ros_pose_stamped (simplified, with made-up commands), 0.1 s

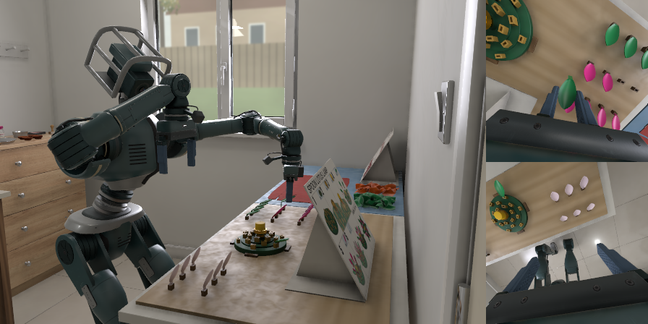R 377 -178 295, 0 0 -100, 0 -100 0, 110. L 506 280 118, -4 -1 -100, -41 91 1, 31. Base. Camera 1065 -1068 496, -48 86 -17, 88 48 0
right_pose: {position: {x: 0.3767, y: -0.1777, z: 0.2952}, orientation: {x: 1.000, y: 0.000, z: 0.000, w: 0.000}}
right_gripper: {position: 0.1100}
left_pose: {position: {x: 0.5058, y: 0.2796, z: 0.1181}, orientation: {x: 0.212, y: -0.977, z: 0.000, w: 0.019}}
left_gripper: {position: 0.0310}
base: {forward: 0.0000, left: 0.0000, turn_left: 0.000}

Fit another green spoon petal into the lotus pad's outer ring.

left_pose: {position: {x: 0.5316, y: 0.2244, z: 0.1200}, orientation: {x: 0.262, y: -0.965, z: 0.003, w: 0.012}}
left_gripper: {position: 0.0261}
base: {forward: -0.0001, left: 0.0001, turn_left: 0.000}
